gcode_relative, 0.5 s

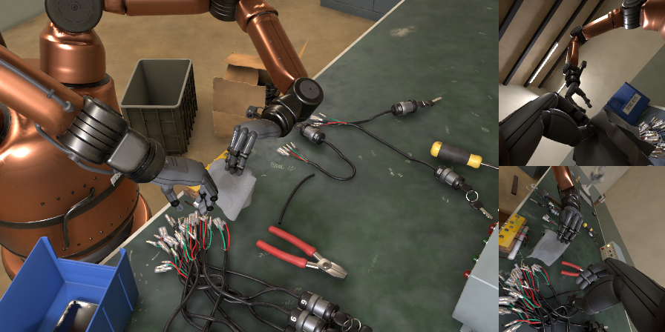R 503 -16 163, 0 -1 -100, 58 81 0, 20, tips 13 23 104, 17 55 105, 3 56 106, -11 56 102. L 478 113 128, 0 -82 -58, 0 58 -82, 0, tips 13 -27 104, 15 -40 104, 4 -38 105, -10 -38 103. Camera 933 -371 755, -47 55 -69, 79 61 -5

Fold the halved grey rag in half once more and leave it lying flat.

T1 G91 G1 X0.0 Y0.0 Z0.0 A0.0 B0.0 C0.0 S20.1
T2 G91 G1 X0.0 Y9.0 Z-5.5
